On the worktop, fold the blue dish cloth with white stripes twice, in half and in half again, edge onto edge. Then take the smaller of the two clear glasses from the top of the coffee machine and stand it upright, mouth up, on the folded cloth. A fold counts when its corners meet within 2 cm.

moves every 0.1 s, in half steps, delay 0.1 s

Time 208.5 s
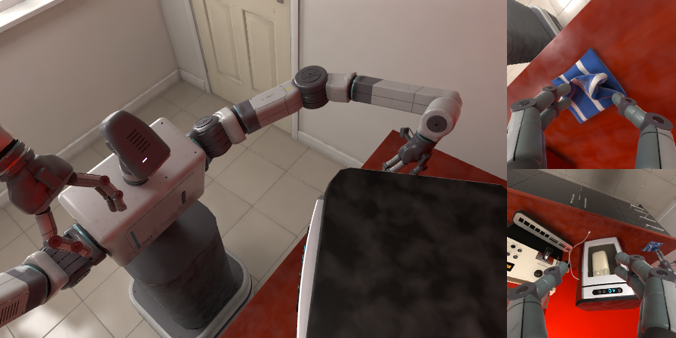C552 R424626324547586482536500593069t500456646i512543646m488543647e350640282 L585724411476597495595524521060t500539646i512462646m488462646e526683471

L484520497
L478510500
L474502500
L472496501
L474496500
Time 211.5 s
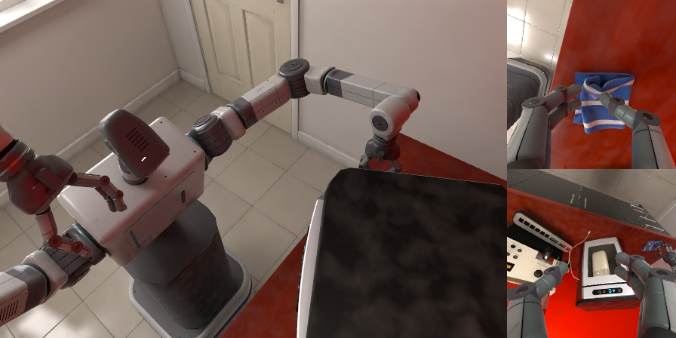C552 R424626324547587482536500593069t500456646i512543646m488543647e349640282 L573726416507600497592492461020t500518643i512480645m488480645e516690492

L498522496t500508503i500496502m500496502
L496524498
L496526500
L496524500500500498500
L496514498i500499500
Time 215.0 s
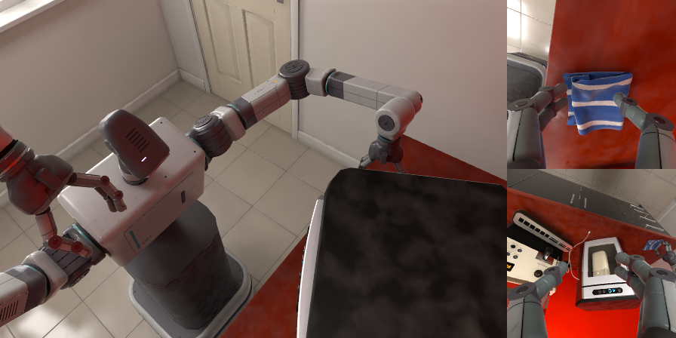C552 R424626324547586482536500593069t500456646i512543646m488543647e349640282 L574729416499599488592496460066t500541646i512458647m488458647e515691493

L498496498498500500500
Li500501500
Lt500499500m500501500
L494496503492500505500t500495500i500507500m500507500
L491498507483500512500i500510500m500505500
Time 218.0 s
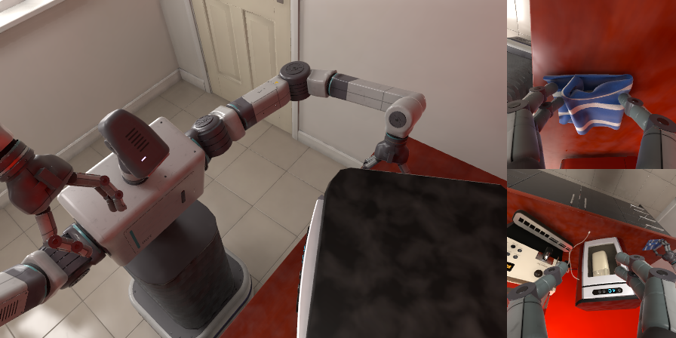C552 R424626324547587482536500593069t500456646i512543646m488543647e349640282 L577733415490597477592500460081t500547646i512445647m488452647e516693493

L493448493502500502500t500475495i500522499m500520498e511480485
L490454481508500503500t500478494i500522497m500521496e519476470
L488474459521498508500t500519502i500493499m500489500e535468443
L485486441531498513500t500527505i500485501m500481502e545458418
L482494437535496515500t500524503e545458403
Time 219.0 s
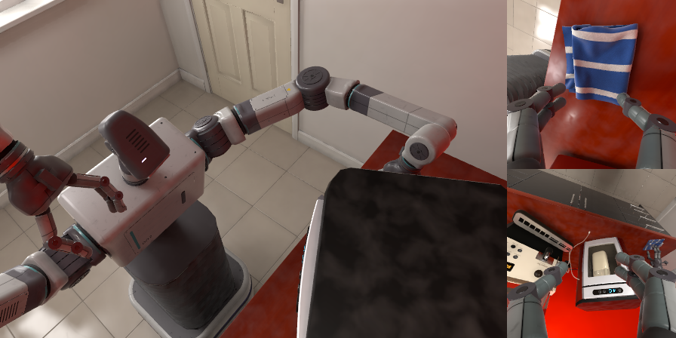C552 R424626323547587482536500593069t500456646i512543646m488543647e349640282 L572725398476597508591525468075t500546645i512455647m488454647e527680467

L500524500
L498520500
L498510498
hold
hold
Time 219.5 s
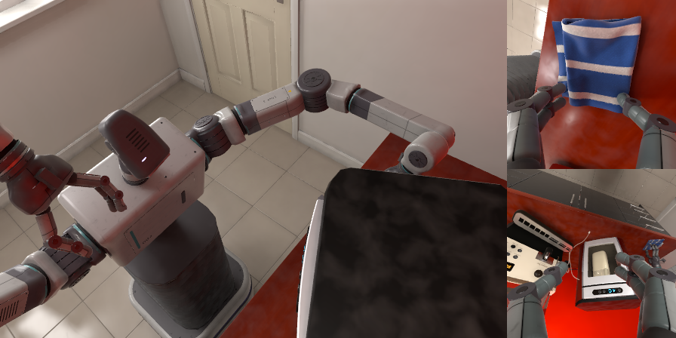C552 R424626324547587482536500593069t500456646i512543646m488543647e349640282 L573730398476597509591525467075t500547645i512455647m488454647e528682466

hold
hold
hold
L496496502
hold
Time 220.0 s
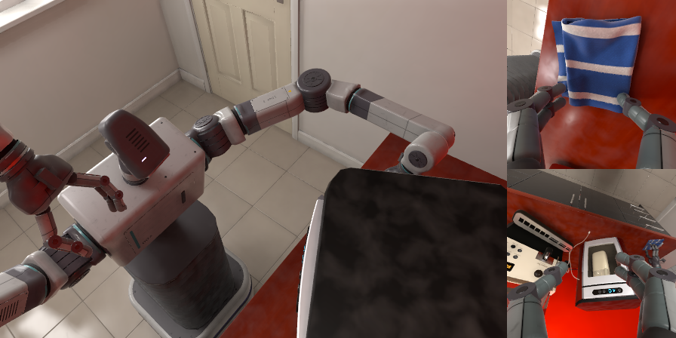C552 R424626324547587482536500593069t500456646i512543646m488543647e349640282 L572730398476597509591525467075t500547645i512455647m488454647e528682466

hold
L498496500t500499500m500501500
L502498498500500498500t500493500i500506500m500506500
L506502495t500489500i500511500m500512500
L508502495498500496500t500493500i500505500m500505500
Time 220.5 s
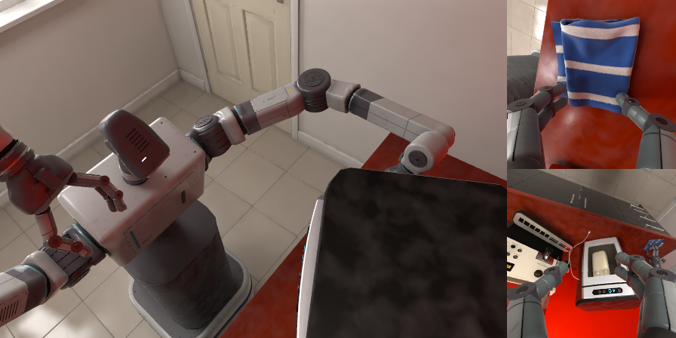C552 R424626324547587482536500593069t500456646i512543646m488543647e349640282 L573731398477597509591524467068t500543645i512458647m488457647e528682467

L508502497498500496500t500499500
L504498500t500497500i500504500m500504500
L500498500500500498500t500492499i500507499m500506499
Lt500484497i500513498m500513498
Lt500480495i500516497m500516497
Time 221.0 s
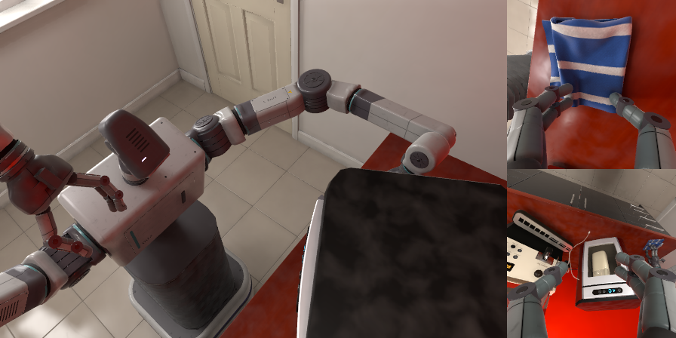C552 R424626324547587482536500593069t500456646i512543646m488543647e349640282 L575732397479597508592522467049t500533645i512467646m488466646e528682466

Lt500487497i500511498m500511498
Lt500494500i500507500m500507500
Lm500504501
Lt500501502m500502501
Lm500500501
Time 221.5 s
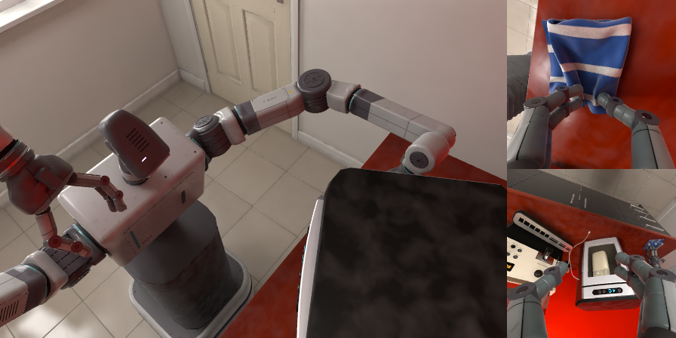C552 R424626324547587482536500593069t500456646i512543646m488543647e349640282 L575732397479597508592522467020t500517643i512480645m488480645e528682466

Lt500502502i500500501
Li500499501m500499501
Lt500502501
hold
hold
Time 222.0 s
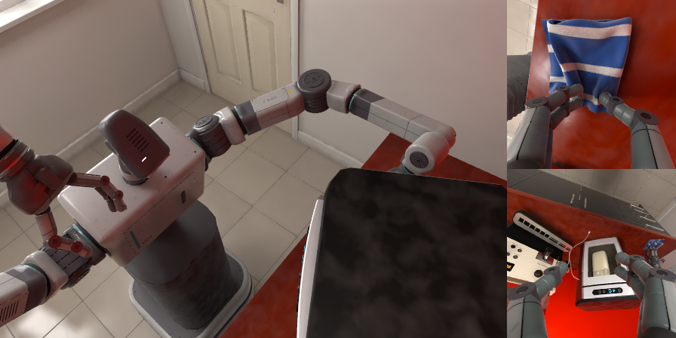C552 R424626324547587482536500593069t500456646i512543646m488543647e349640282 L575732397479597508592522467023t500520645i512480646m488479646e528682466

hold
L502498498500500496500
L508500495497500492500t500502500i500498500m500499500
L504502498495500484500t500504501i500497501m500497501
L498504500492500481500t500505501i500496501m500496501
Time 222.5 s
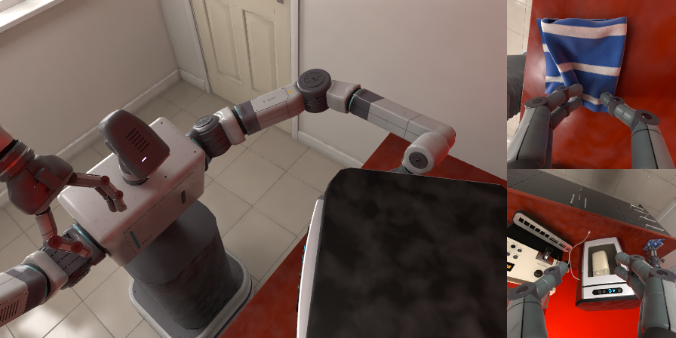C552 R424626323547587482536500593069t500456646i512543646m488543647e349640282 L576732396483598506593518467025t500522645i512479646m488479646e528682466

L496502502492500479500
L496502500492500479500m500498500
L496500500495500486500i500497500
L496500500t500501500
hold
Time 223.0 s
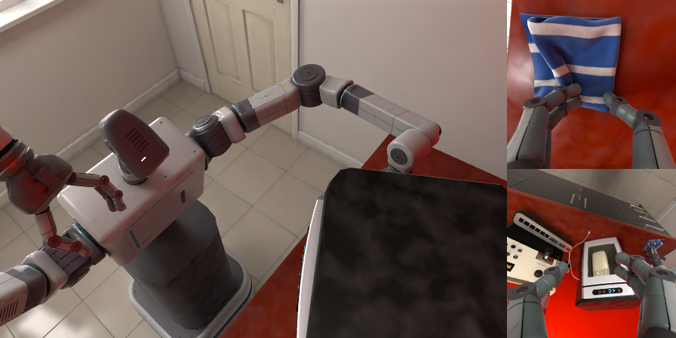C552 R424626324547586482536500593069t500456646i512543646m488543647e349640282 L576733396498600500594502466032t500525646i512476646m488476646e525684474

Lm500498500
Li500497500
L498498500500500498500t500507500i500491500m500492500
L498500500t500514499i500484500m500485500
Lt500518500i500477500m500477500
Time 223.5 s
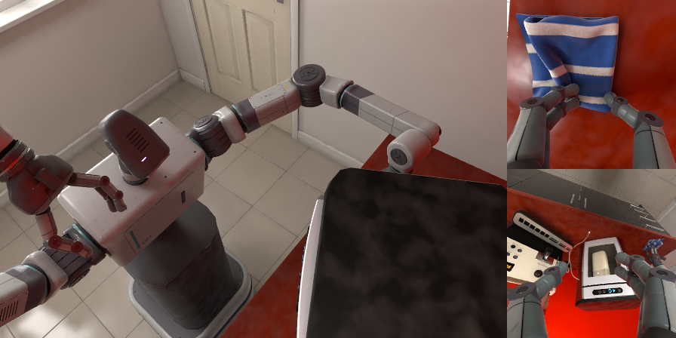C552 R424626324547587482536500593069t500456646i512543646m488543647e349640282 L577733396499600500594501466040t500529646i512472646m488472646e525684474

L498500502500500498500t500512500i500478499m500478499
Li500483498m500482499
L500500502i500490499
L498500502500500498500i500504501m500495500
Li500509502m500500501
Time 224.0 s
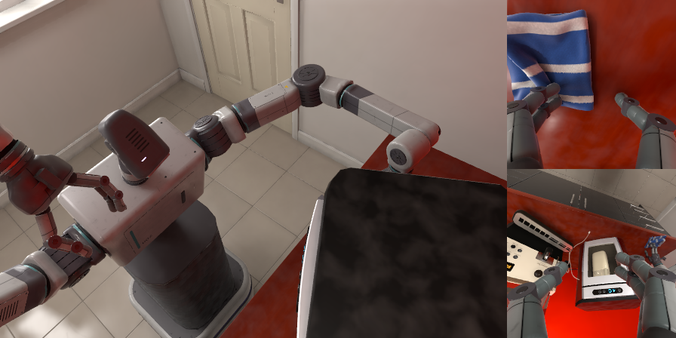C552 R424626324547587482536500593069t500456646i512543646m488543647e349640282 L577734396500600500594500466080t500544645i512447645m488447645e525684475

Li500509501m500503501
Lm500504501
Li500503500m500506501
Lm500507501
Lm500508502
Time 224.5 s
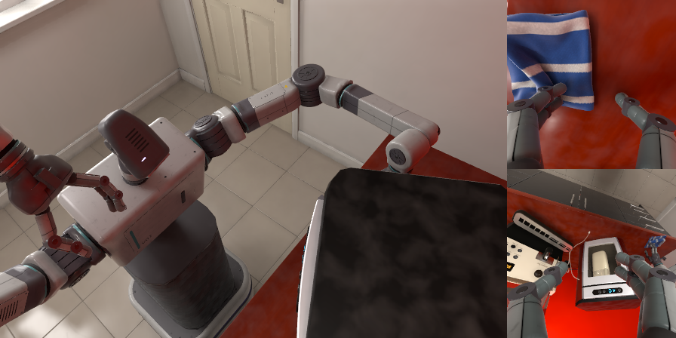C552 R424626324547586482536500593069t500456646i512543646m488543647e349640282 L577733397500600500594500466074t500544646i512456647m488450646e525684475

L502496498499500494500m500508501
L506494497494500482500m500508501
L511492493492502479500m500508501
L519494488495508484500
L526498482497514492500m500505500
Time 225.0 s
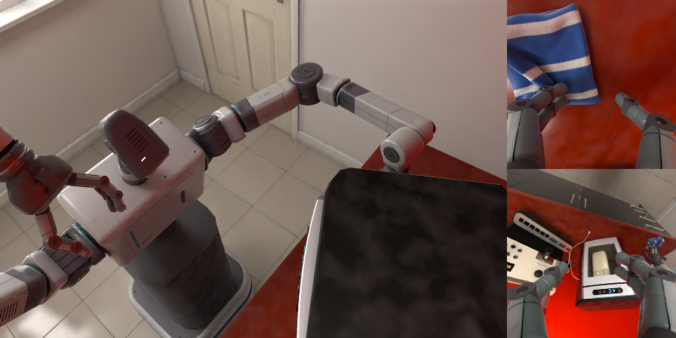C552 R424626324547586482536500593069t500456646i512543646m488543647e349640282 L579732395509599496593490465070t500544645i512457647m488458647e524684477

L532500479500516496500
L532498477500516498500e515486463
L532496477500516498500m500501500
L523486484500514498500m500500501
L507472493m500499500
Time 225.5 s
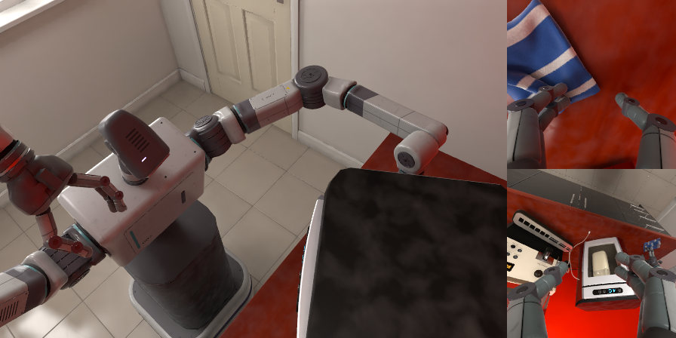C552 R424626323547587482536500593069t500456646i512543646m488543647e349640282 L587732390510599495587488452068t500544645i512457647m488461647e526682471

L490458505498502496500m500498500
L477454514495500490500m500497500
L472456521493500485500
L472458523491500485500m500498500
L478470520493500489500
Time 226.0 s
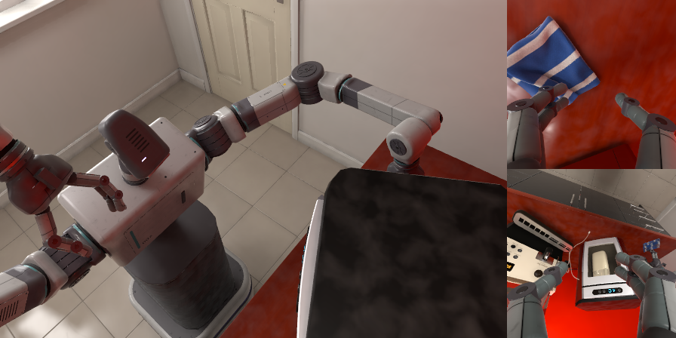C552 R424625324547586482536500593069t500456646i512543646m488543647e349640282 L584722392518598490585480451069t500544645i512457647m488458647e524681475

L489484509
hold
hold
hold
L494500501501486506500t500494500i500506500m500505500
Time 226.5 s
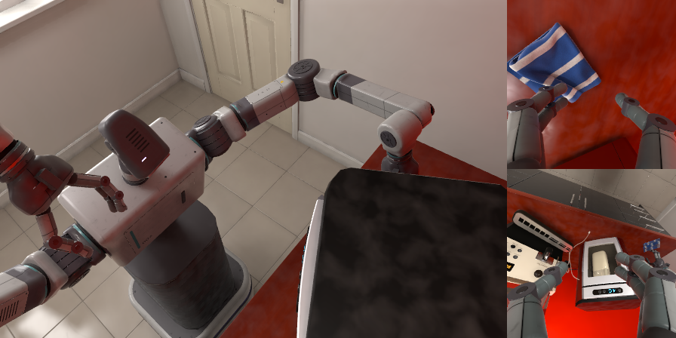C552 R424626323547587482536500593069t500456646i512543646m488543647e349640282 L583720394521597488584476452070t500544645i512457647m488457647e522682480

L492504501503474512500t500489500i500511500m500511500
L492508501504462518500t500488500i500512500m500512500
L490510501504454522500t500489500i500511500m500512500
L490512501504450524500t500493499i500506499m500505499e511490467
L490512501504450524500t500499500i500502500e513490465
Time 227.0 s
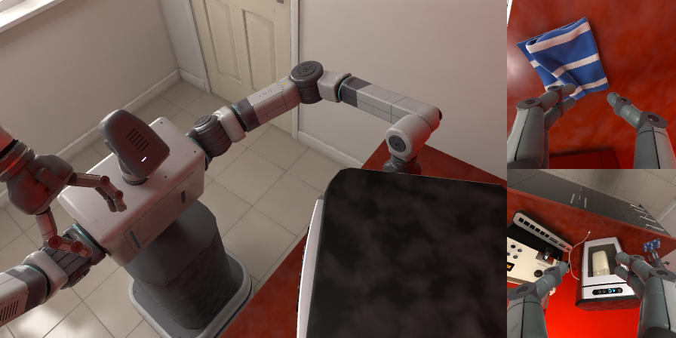C552 R424626324547587482536500593069t500456646i512543646m488543647e349640282 L581722394509599496597490480043t500530646i512470647m488470647e524681476

L492510501504454520500t500497499i500503499m500503499e511494469
L492510503504462518500t500489497i500508498m500509498
L492510503503478512500t500498500i500501500m500501500
L494514501503490506500t500494499i500505499m500504499
L494516499500496500500t500505502i500497501m500497501
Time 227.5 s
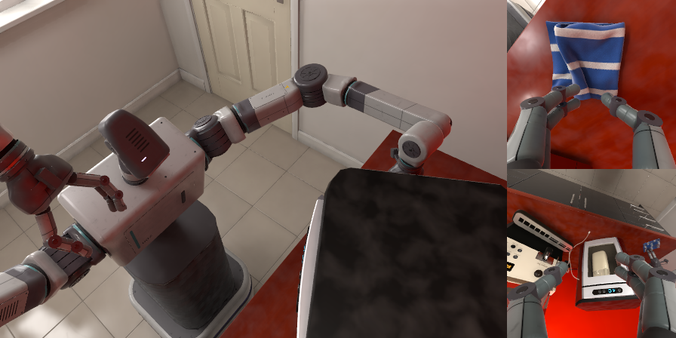C552 R424626324547586482536500593069t500456646i512543646m488543647e349640282 L579726395494600500599506512031t500524644i512475646m488476646e526680470

L496518498
L496518500
L496518498
L496518498
L496516498
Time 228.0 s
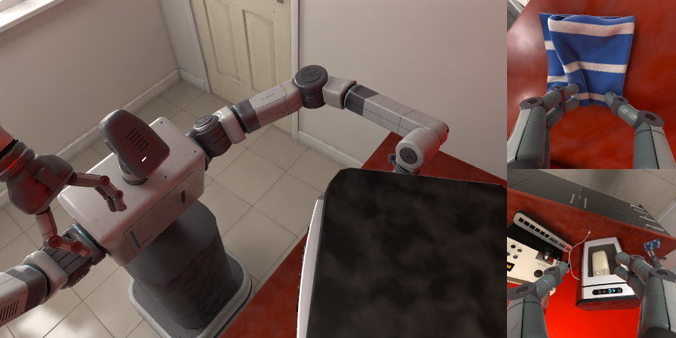C552 R424626324547587482536500593069t500456646i512543646m488543647e349640282 L579732394495600499599505513037t500527646i512473646m488474646e526682471

L498508500
hold
L498502500t500501500
Li500500501
Lt500504500i500497501m500497500
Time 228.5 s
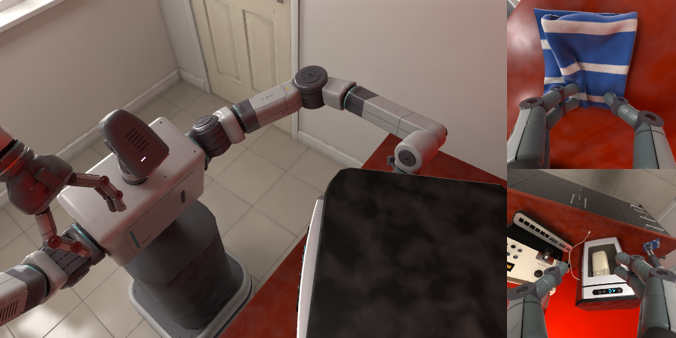C552 R424626324547586482536500593069t500456646i512543646m488543647e349640282 L579733394495600499599505513036t500527645i512473646m488474646e526683471

L502502502t500511500i500490500m500491500
L506500503t500519500i500483500m500486500
L511502505502500500500t500523500i500480499m500486500
L510502503502500498500t500520499i500488499
L510502503t500514499i500497500
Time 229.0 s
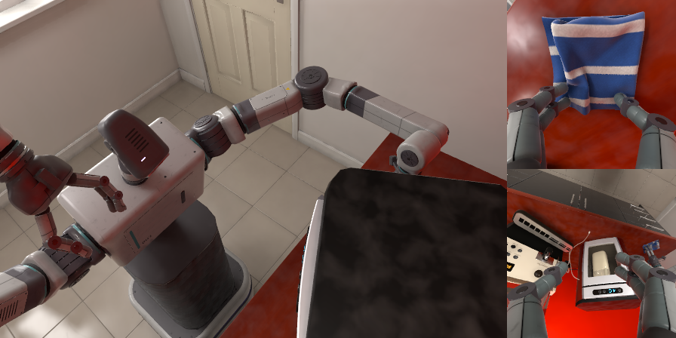C552 R424626323547587482536500593069t500456646i512543646m488543647e349640282 L580734395496600500599504513070t500545645i512456646m488460646e526683470

L510500503i500502500
L506498501500500500500t500495501i500503500m500503500
Lt500485501i500506500m500508500
Lt500480500i500510500m500512499
Lt500482500i500510500m500510499
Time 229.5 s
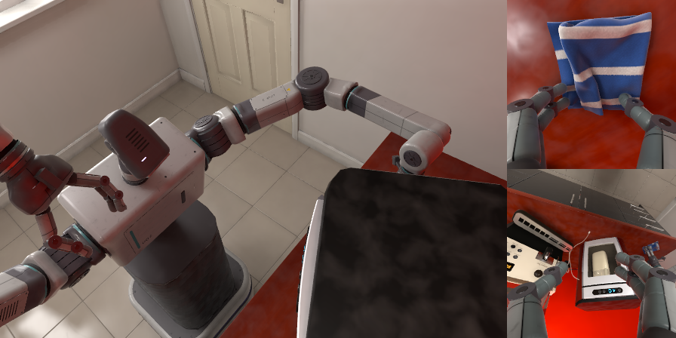C552 R424626324547587482536500593069t500456646i512543646m488543647e349640282 L583734395497600500599503513068t500546645i512458646m488462646e527683470

Li500508500m500508500
Lt500492500i500507500m500507500
hold
Lt500497500i500504500m500504500
hold
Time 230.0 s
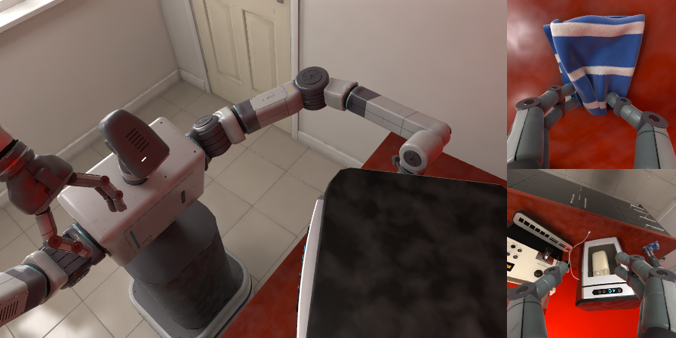C552 R424626324547587482536500593069t500456646i512543646m488543647e349640282 L583734395497600500599503513041t500530645i512469646m488473646e527683470

hold
hold
Lt500500501
L498496500499500510500m500500501
L504488502497500528500
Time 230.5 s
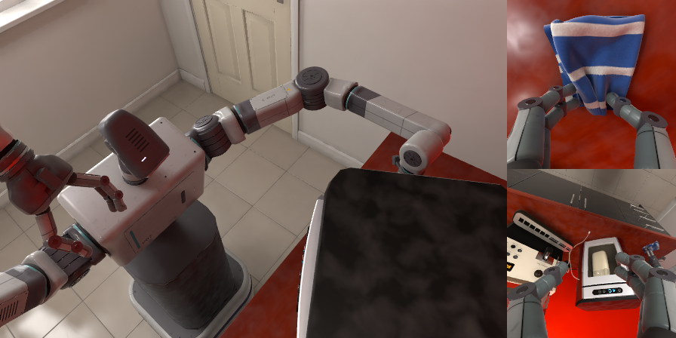C552 R424626324547586482536500593069t500456646i512543646m488543647e349640282 L583734395496600500599504513040t500530645i512471646m488475646e527683470

L506486501495500535500
Lm500501500
L498494500499500506500i500501500
hold
hold
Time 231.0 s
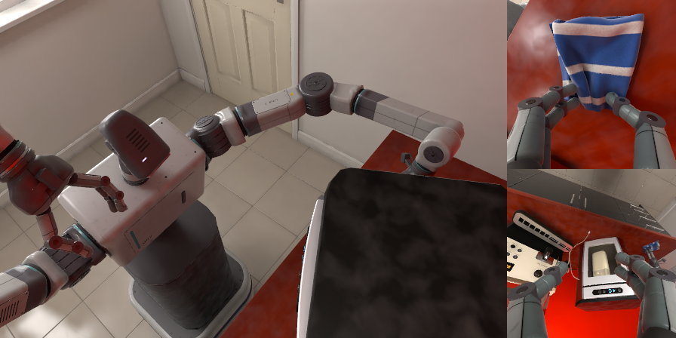C552 R424626324547587482536500593069t500456646i512543646m488543647e349640282 L583732395479598497597521513039t500529645i512471646m488475647e529683463

L502498500500500502500t500498500i500502500m500502500
L508500499501500506500t500493498i500506499m500506498
L510498501499500508500t500487496i500510498m500510497
L510498503499500508500t500486496i500511497m500511497
L508496503499500506500t500492499i500507499m500507499
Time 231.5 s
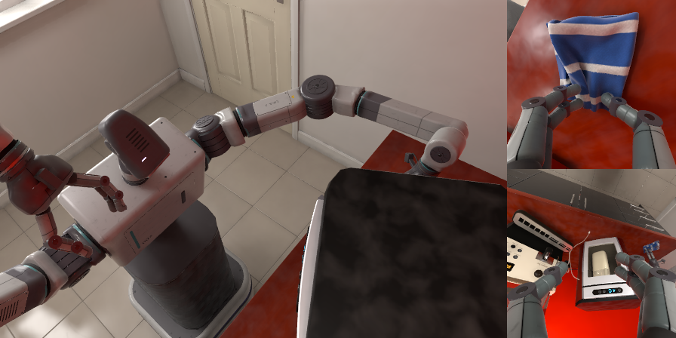C552 R424626323547587482536500593069t500456646i512543646m488543647e349640282 L585732395475597497596525512022t500520643i512479645m488483644e530684460

L508496501499500506500t500499501m500503501
L508496503499500506500t500511504i500492503m500489503
L506498501i500492502
L502500500501500492500
L496502500504500480500
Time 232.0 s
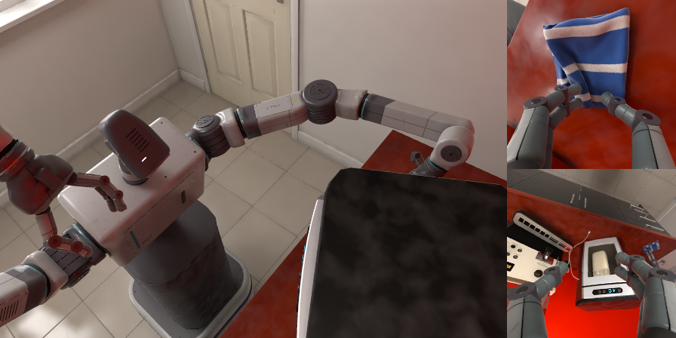C552 R424626324547587482536500593069t500456646i512543646m488543647e349640282 L588732396470595496595530512028t500523645i512477646m488478646e531684456

L492504501504500474500t500504501m500498500
L492506501503500472500t500505501
L494506503503500472500t500505501
L496506502504500474500t500506501
L496504500503500484500
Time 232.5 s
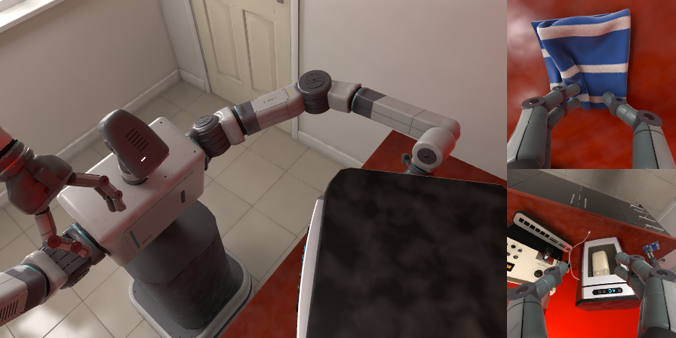C552 R424626324547586482536500593069t500456646i512543646m488543647e349640282 L588733396494600499599506512032t500525645i512476646m488476647e528683465

hold
hold
Li500499501
Lt500505501i500495501m500495501
L496504500t500511500i500488501m500487500
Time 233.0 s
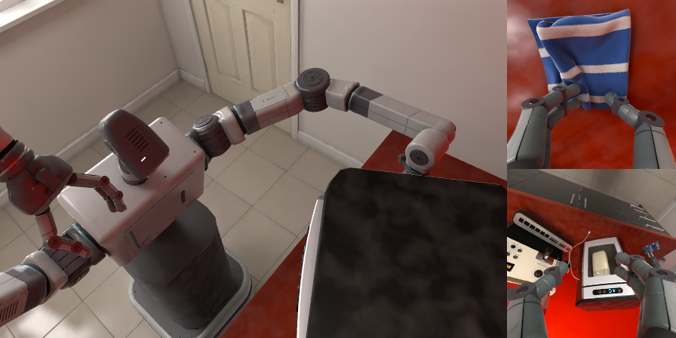C552 R424626323547587482536500593069t500456646i512543646m488543647e349640282 L587733395499600500599501512035t500528646i512476646m488476646e527683468

L492504501t500518499i500480500m500480500
L488504501t500519499i500477500m500479499
L486504501t500516499i500480499
L488502499i500487499
L488500499t500504500i500494500m500497500
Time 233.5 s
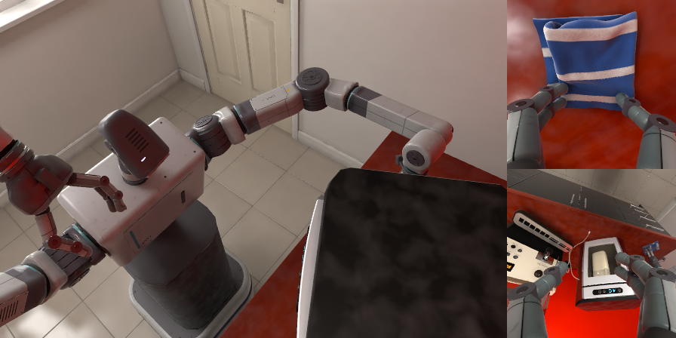C552 R424626323547587482536500593069t500456646i512543646m488543647e349640282 L586734395499600500599501512074t500546645i512456646m488454646e527683469

Lt500491501i500509501m500507501
Lt500479499i500519500m500516500
Lt500470495i500525497m500523498
Lt500474495i500521497m500520498
Lt500485497i500515498m500514498
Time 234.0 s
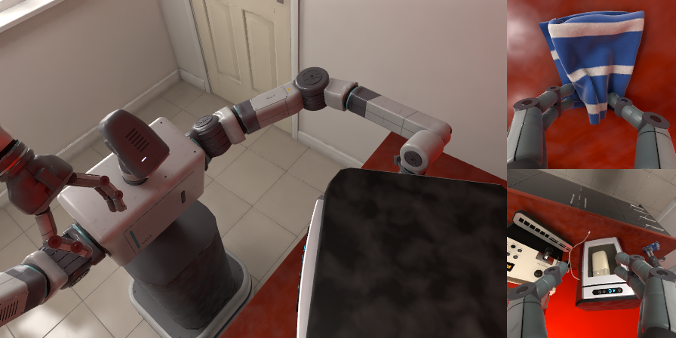C552 R424626324547587482536500593069t500456646i512543646m488543647e349640282 L585734395499600500599501513037t500525642i512472645m488470645e527683470

Lt500493500i500509500m500509499
Lt500499502m500505500
Lt500502502i500502501m500501501
Lt500502502
Lt500503502i500499501m500499501
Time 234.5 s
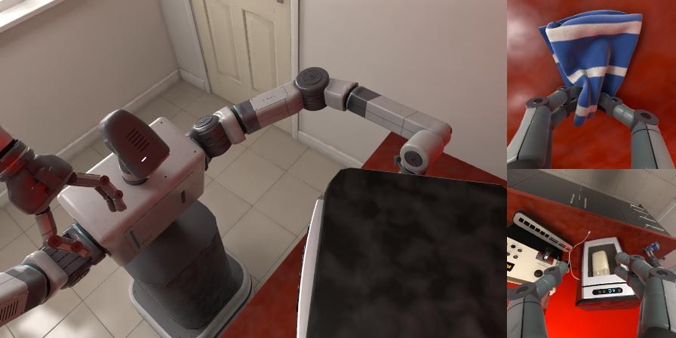C552 R424626324547586482536500593069t500456646i512543646m488543647e349640282 L585734395499600500599501513018t500517642i512483645m488481645e527683470

Lt500503502i500499501m500499501
hold
hold
L498484502e503488492
L498466502t500503502
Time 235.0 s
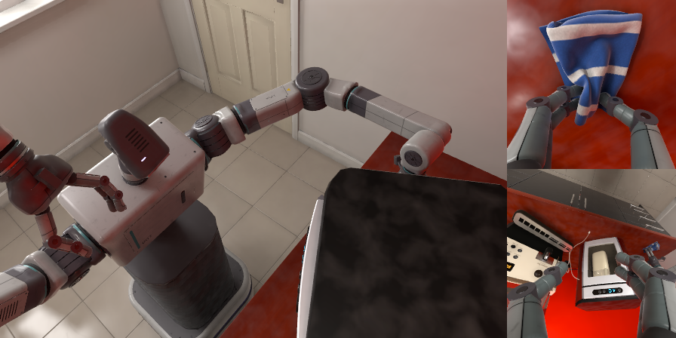C552 R424626324547586482536500593069t500456646i512543646m488543647e349640282 L585734395499600500599501513021t500519644i512482646m488479646e527683469

L496454502t500502501i500499501m500499501
L492454505
L485460515501508490500
L478466528500516480500t500506500i500494500m500496500
L472468541499520472500t500511500i500488500m500490500
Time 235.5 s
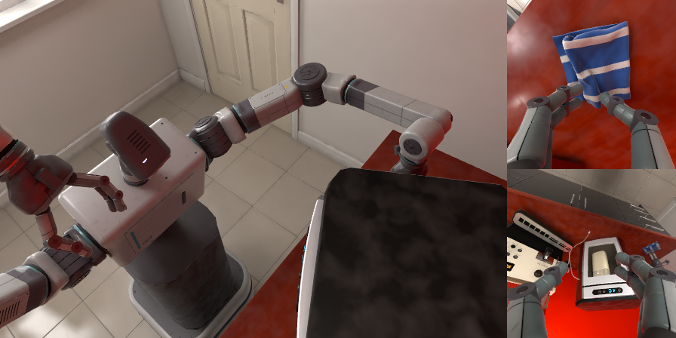C552 R424626323547587482536500593069t500456646i512543646m488543647e350640282 L583724398504600500600496509025t500521645i512480647m488478647e526680471

L468468549499524470500t500516500i500484500m500486500
L465470551499526468500t500516500i500484500m500484500
L464474547499524470500i500489500m500489500
L468478541500520474500
L473480533500516480500
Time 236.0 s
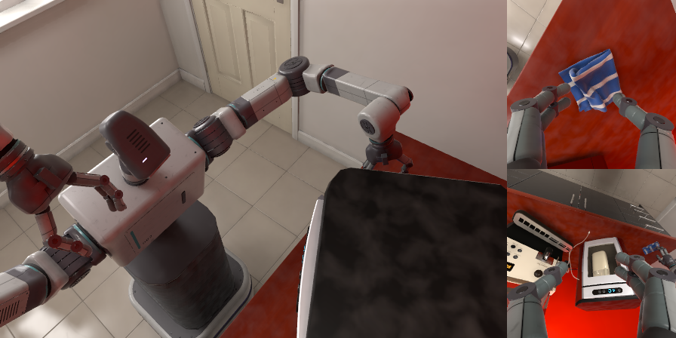C552 R424626324547587482536500593069t500456646i512543646m488543647e350640282 L576717410531595495594469488063t500541645i512461647m488460647e516687491

L486488517501508490500
hold
hold
hold
L500496498502518502500t500497500i500503500m500503500
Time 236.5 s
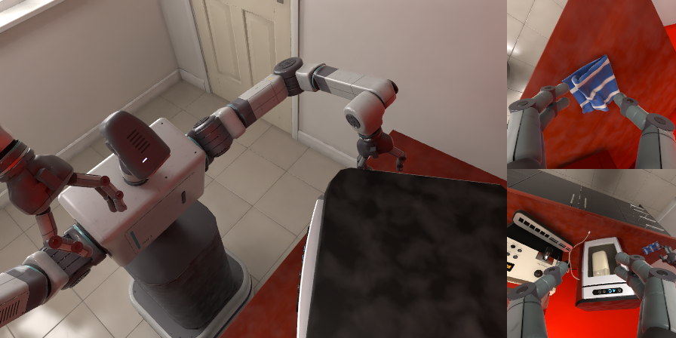C552 R424626323547587482536500593069t500456646i512543646m488543647e350640282 L574716413537593493591463483065t500542645i512460647m488459647e512691497

L504494496507538505500t500491500i500508500m500508500
L509496491509556509500t500488500i500512500m500512500
L513496487511568511500t500497500i500503500m500503500
L515496487511572509500t500488497i500509498m500509498e512478477
L517494486511576509500t500496500i500504500m500504500
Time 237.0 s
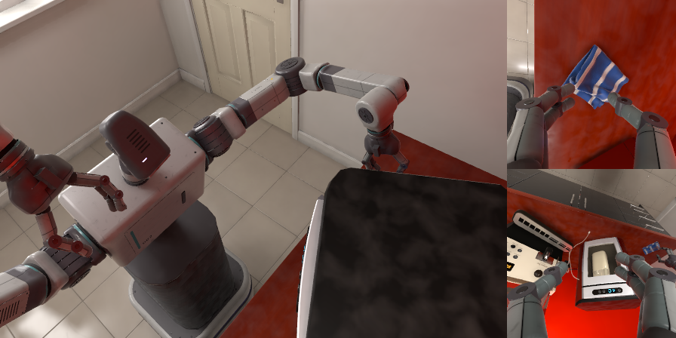C552 R424626324547587482536500593069t500456646i512543646m488543647e350640282 L576716411525596486577471443048t500533645i512468647m488468647e513690495

L515494487511576511500t500492499i500507499m500507499
L515500487511574511500t500502502i500500501m500501501
L516500482511576509500t500502501
L518502480511574507500
L518502480510576503500
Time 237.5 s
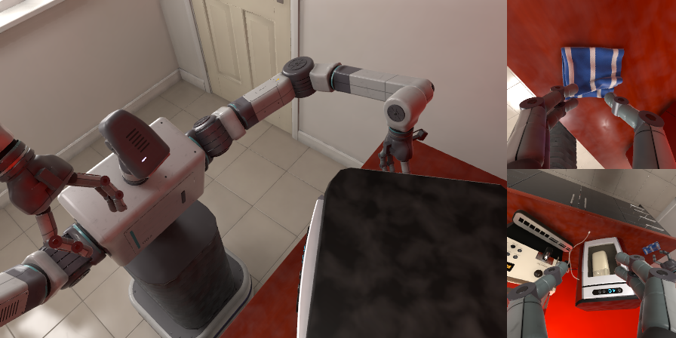C552 R424626324547587482536500593069t500456646i512543646m488543647e350640282 L581716407506599485525484404038t500528646i512473647m488473647e519685486

L516504482508576497500e520482456
L514506481508576495500e516484460
L516508480508576495500e516486458
L516512478508578495500e516490458
L514510479506576495500e514492461
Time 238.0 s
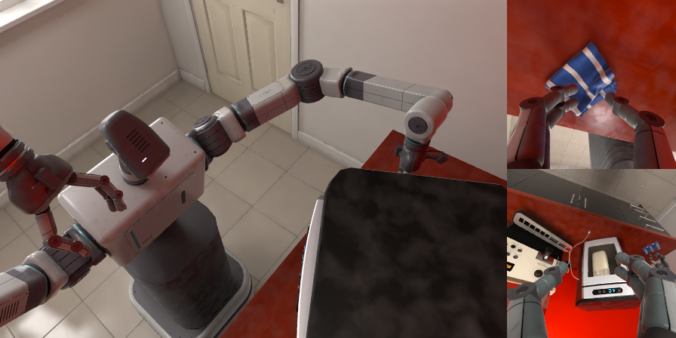C552 R424626324547586482536500593069t500456646i512543646m488543647e350640282 L586719402499600492457492410039t500529646i512472647m488473647e524680475

L512510477506578495500e514492459
L514510477508576495500
L512510479505570493500
L510510483506560495500
L507510489504542498500
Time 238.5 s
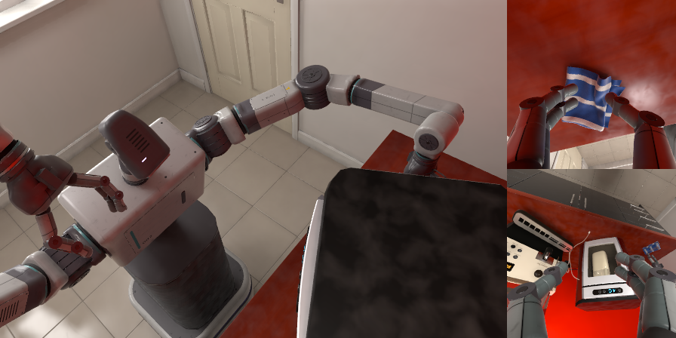C552 R424626323547587482536500593069t500456646i512543646m488543647e349640282 L590722396499600498410499456039t500529646i512472647m488473647e527679466

L503510492502522498500
L500514496500508498500
L498516496
L498520500
L498520500
